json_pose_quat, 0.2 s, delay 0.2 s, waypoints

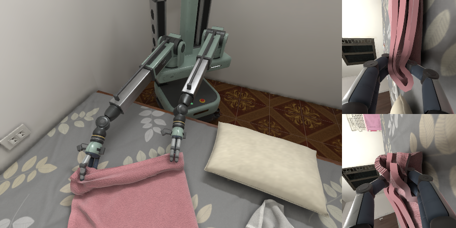R 658 -818 73, 82 -49 -30, -26 15 -95, 8, tips 0 -19 146, 12 6 148, -12 6 147. L 722 -440 71, 81 -49 -31, -26 16 -95, 5, tips 0 14 146, 12 -8 148, -12 -8 147. Camera 1068 -612 775, -63 28 -73, 39 92 1
{"right": {"position": [0.658, -0.818, 0.073], "rotation": [0.291, -0.400, 0.701, -0.514], "gripper": 0.008, "thumb": [0.000, -0.019, 0.146], "index": [0.012, 0.006, 0.148], "middle": [-0.012, 0.006, 0.147]}, "left": {"position": [0.722, -0.440, 0.071], "rotation": [0.289, -0.396, 0.704, -0.513], "gripper": 0.005, "thumb": [0.000, 0.014, 0.146], "index": [0.012, -0.008, 0.148], "middle": [-0.012, -0.008, 0.147]}}

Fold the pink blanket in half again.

{"right": {"position": [0.630, -0.812, 0.058], "rotation": [0.302, -0.453, 0.695, -0.469], "gripper": 0.000, "thumb": [0.000, -0.006, 0.141], "index": [0.012, -0.005, 0.143], "middle": [-0.012, -0.004, 0.143]}, "left": {"position": [0.710, -0.438, 0.055], "rotation": [0.266, -0.408, 0.733, -0.475], "gripper": 0.000, "thumb": [0.000, -0.017, 0.128], "index": [0.012, 0.017, 0.134], "middle": [-0.012, 0.016, 0.134]}}
